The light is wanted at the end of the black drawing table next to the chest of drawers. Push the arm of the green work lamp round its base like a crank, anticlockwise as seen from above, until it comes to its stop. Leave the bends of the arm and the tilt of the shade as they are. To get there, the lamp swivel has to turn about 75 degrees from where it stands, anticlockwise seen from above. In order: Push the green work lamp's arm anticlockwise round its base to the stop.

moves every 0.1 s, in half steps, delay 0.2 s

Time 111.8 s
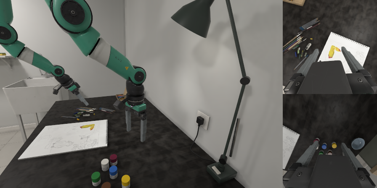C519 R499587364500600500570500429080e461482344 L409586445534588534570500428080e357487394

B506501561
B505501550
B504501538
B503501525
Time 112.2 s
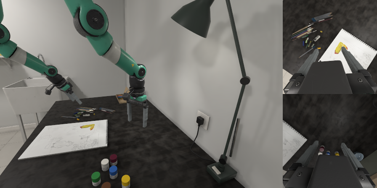C519 R499587386500600500583500444080e466482359 L395586447527588540582500443080e354487388

B501500512
hold
hold
hold
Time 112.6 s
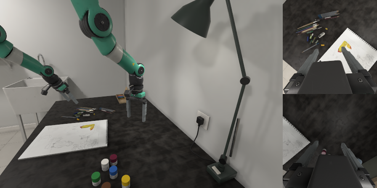C519 R498587395500600500587500451080e466482365 L389586448524588542587500450080e353487385

hold
hold
R500504500 L500504500
R500514500e500514500 L500514500e500514500
R500532500e500532500 L500532500e500532500
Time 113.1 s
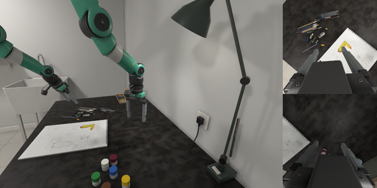C519 R498587395500600500587500450080e466482365 L389586448524588542587500450080e353487385

R500550500e503546503 L500552500e501548503
R500564500e516544515 L498564499e506554508
R501560503e513546512 L500560500e504554508
R501558503e510546509 L500558500e503552505
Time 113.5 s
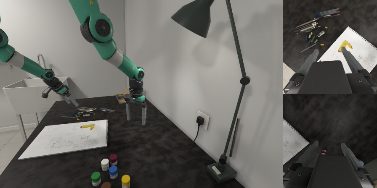C519 R498593394500600500587500451080e467486365 L389592448524588542587500450080e353491385

R500552500e500552500 L500552500e500552500
R500552500e499554497 L500550500e498552499
R502542501e486562485 L502540501e495552490
Re482550484 L500526500e493538489
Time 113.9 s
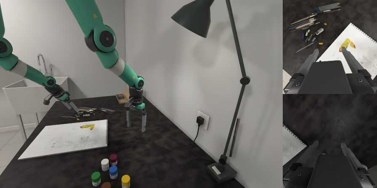C519 R498602395500600500587500451080e469494367 L389601448524588542587500450080e354500386

hold
hold
hold
hold
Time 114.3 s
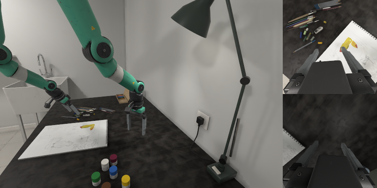C519 R498607395500600500587500451080e466503365 L389606448524588542587500450080e353507385

hold
R520506496509502492460
R542508494517506484460
R563508492525508474460
R575500496529510467460
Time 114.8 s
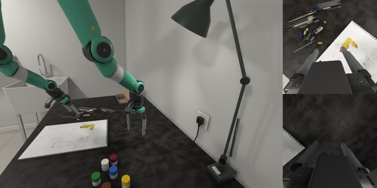C519 R499607395501600501587500450080e466502365 L389606448524588542587500450080e353507385

R580492498530510463460
R584482499529510461460
R588472500527512460460
R588466500525512460500
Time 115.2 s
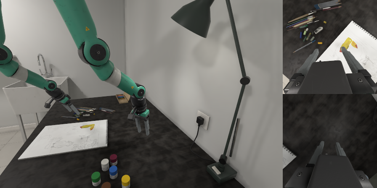C519 R510607394517597516584494445040e464505358 L389606448524588542587500450080e353507385

R590458501523512459500
R590452501521512458500
R590442501521512458500
R589436498520514456500
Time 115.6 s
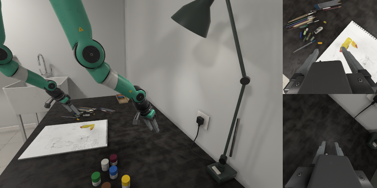C519 R525602394539587528577485439023e462506355 L389606448524588542587500450080e353507385

R587430496520514456500
R586426493518514455500
R585420491517516457500
R581416487516516457500
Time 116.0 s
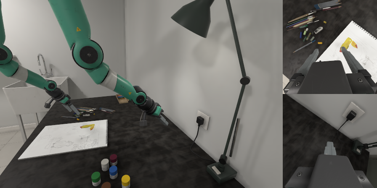C519 R540592394561571534567475431000e462506353 L389606448524588542587500450080e353507385

R578412484516518457500
R574408483516518457500
R571404480515520459500
R565402478513520458500
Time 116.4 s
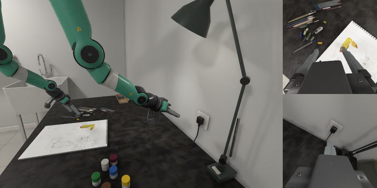C519 R554578392580550533554467422000e463506353 L389606448524588542587500450080e353507385

R562398475513522458500
R558398474513522458500
R551396472513524458500
R546396472512524460500
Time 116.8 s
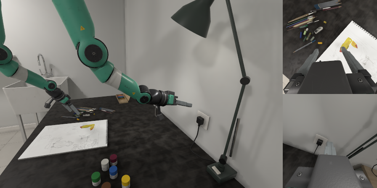C519 R565562389593527527536463414000e466505354 L389606448524588542587500450080e353507385

R540394471512526460500
R537392469512526462500
R531392468512528462500
R525392468512528462500
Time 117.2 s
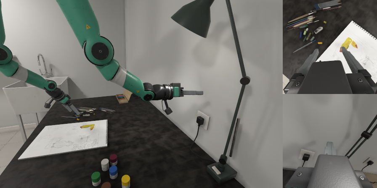C519 R573544384599503515515464408000e470503356 L389606448524588542587500450080e353507385

R518394468514530462500
R513392471513530464500
R509392471514532467500
R506392473514532467500
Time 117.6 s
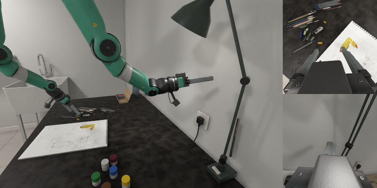C519 R578526379598480498492469405000e475501360 L389606448524588542587500450080e353507385

R503400476515530471500
R503408482514526475500
R504424487509520484500
R507442492507514490500
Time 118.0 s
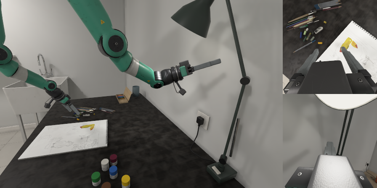C519 R580508374591463479470481406000e480497364 L389606448524588542587500450080e353507385

R506466494
hold
hold
hold
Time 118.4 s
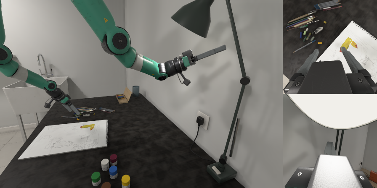C519 R581498372585458468460488409000e482495366 L389606448524588542587500450080e353507385

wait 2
R518490491
R535480482
R546474472
R540476471
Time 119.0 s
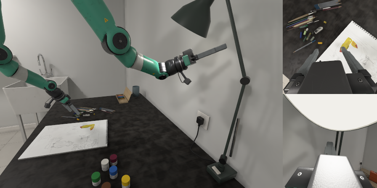C519 R581497372585458468460489409000e482495366 L389606448524588542587500450080e353507385

R523484474500496500500
R509490478500490500500
R495494484503480499500
R486498485504472499500
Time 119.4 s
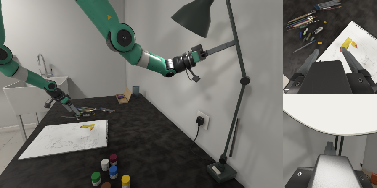C519 R588493367585458468460489409000e486493365 L389606448524588542587500450080e353507385

R480498483507466498500
R475498480507464498500
R476496476507462498500
R479496475507462498500
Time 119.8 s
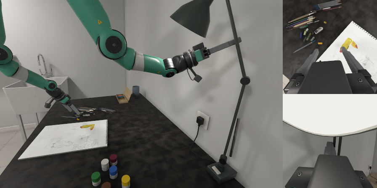C519 R587492366589458480474490404000e478500358 L389606448524588542587500450080e353507385

R481496473507464498500
R485496472507464498500
R488496471509464499500
R490496470508464500500
